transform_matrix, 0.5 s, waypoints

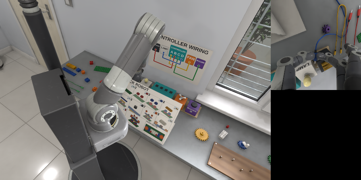R 415 303 96, 0 25 -97, -4 97 25, 4, tips 0 -15 159, 30 98 174, 0 12 160, -30 105 172. Base. Camera -70 -451 992, 39 56 -73, 85 -52 5
matrix: -0.999 -0.043 0.000 0.415 -0.041 0.966 0.254 0.303 -0.011 0.253 -0.967 0.096; gripper: 0.004; thumb: 0.000 -0.015 0.159; index: 0.030 0.098 0.174; middle: 0.000 0.012 0.160; ring: -0.030 0.105 0.172
base: 0.000 0.000 0.000

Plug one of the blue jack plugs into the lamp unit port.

matrix: -0.961 -0.246 -0.123 0.433 -0.275 0.831 0.484 0.266 -0.017 0.499 -0.866 0.079; gripper: 0.000; thumb: 0.000 0.003 0.147; index: 0.030 0.096 0.176; middle: 0.000 -0.015 0.141; ring: -0.030 0.099 0.174
